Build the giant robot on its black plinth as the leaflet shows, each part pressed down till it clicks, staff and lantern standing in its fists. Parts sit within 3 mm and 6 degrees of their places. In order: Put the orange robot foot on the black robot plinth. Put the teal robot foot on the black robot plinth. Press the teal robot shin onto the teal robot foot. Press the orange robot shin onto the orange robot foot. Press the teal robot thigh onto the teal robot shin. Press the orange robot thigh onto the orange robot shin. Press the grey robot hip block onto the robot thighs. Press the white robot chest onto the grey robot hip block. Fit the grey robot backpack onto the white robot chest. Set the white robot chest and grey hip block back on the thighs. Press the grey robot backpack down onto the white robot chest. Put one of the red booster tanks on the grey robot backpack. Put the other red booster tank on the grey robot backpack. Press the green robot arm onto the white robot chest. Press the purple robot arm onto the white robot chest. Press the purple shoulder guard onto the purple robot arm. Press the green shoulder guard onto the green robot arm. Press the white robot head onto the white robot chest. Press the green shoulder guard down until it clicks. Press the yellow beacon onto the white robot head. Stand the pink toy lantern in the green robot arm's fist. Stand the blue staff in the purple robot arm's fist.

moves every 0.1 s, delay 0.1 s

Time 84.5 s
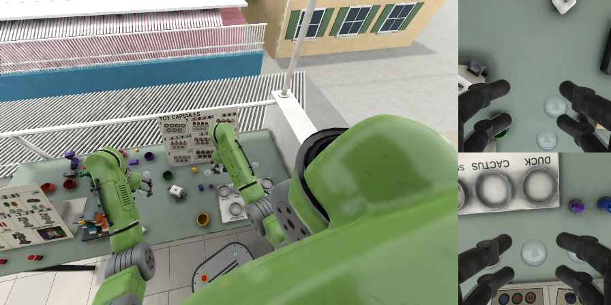C555 R495679355500600500401500487041t518471647i518528646m482529647r482471647e528631287 L409674323499600500406499466046t519530647i518469647m482469647r482531646e437637255

L549512522501455499500
L542511519501461499500
L531509514501471499500
L519505508501481499500
L508502503501491499500
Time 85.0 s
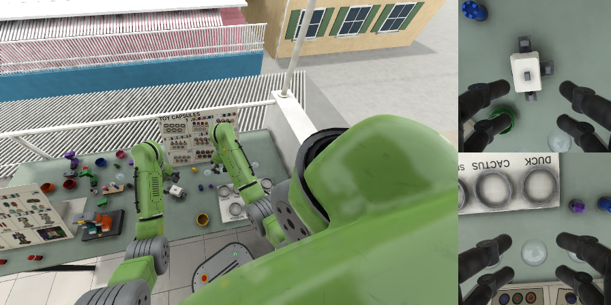C555 R495679354500600500401500487041t518471647i518528646m482529647r482471647e528631286 L434680334499600500457499410046t519530647i518469647m482469647r482531646e446637261

hold
hold
hold
hold
hold
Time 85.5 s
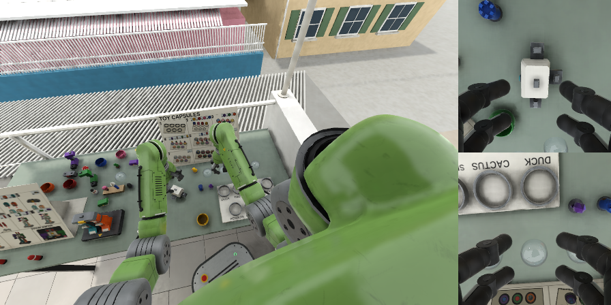C555 R495679355500600500401500487041t518471647i518528646m482529647r482471647e528631287 L435681335500600500462500408046t519530647i518469647m482469647r482531646e446637261

L500504499t500506500i500495500m500495500r500505500
L500511499t500509500i500492500m500492500r500508500
L501521498
L501528498
L500532498
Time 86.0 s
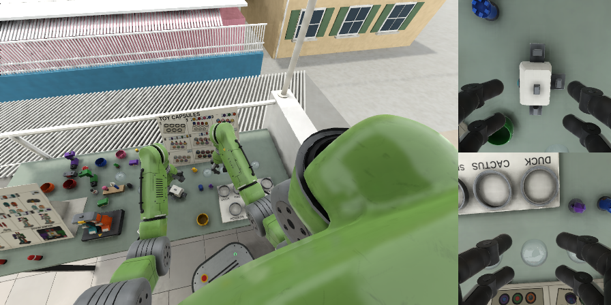C555 R495679355500600500401500487041t518471647i518528646m482529647r482471647e528631287 L435687335500600500462500408061t519539647i518462647m482462647r482538646e446638260

L500531499
L500523499
L500514499
L500506498
hold
